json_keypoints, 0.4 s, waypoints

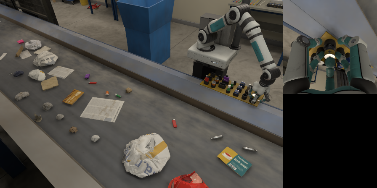R 263 485 196, -22 -16 -96, -21 -95 21, 44, tips 0 -47 147, 45 -15 147, 14 18 150, 13 -17 93, -21 -9 150. Base. Camera 1485 621 1189, -53 -52 -66, -64 76 -8
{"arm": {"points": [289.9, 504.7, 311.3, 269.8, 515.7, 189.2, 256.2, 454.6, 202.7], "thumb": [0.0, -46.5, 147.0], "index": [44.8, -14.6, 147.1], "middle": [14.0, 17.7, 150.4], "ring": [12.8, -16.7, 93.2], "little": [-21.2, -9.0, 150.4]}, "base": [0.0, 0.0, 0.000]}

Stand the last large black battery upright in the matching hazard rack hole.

{"arm": {"points": [288.9, 504.3, 310.3, 267.3, 508.5, 189.8, 256.8, 461.4, 200.1], "thumb": [0.0, -46.7, 147.0], "index": [44.9, -14.6, 147.1], "middle": [7.4, 11.7, 147.1], "ring": [12.6, -16.9, 93.7], "little": [-13.9, -4.5, 147.4]}, "base": [-0.1, -0.1, 0.000]}
